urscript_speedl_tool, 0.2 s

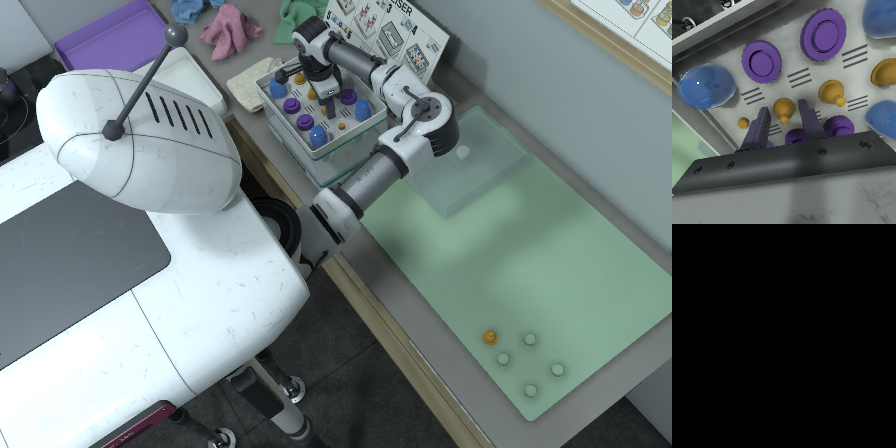R -159 1090 951, 0 100 1, -42 -1 91, 40. Base. Camera 1261, -11 86 50, 99 12 0

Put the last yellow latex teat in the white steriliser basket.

speedl(in_tool([-0.001, -0.009, -0.125, 0.00, 0.00, 0.00]), a=5)
rq_move(163)
set_base([0.000, 0.000, 0.00])
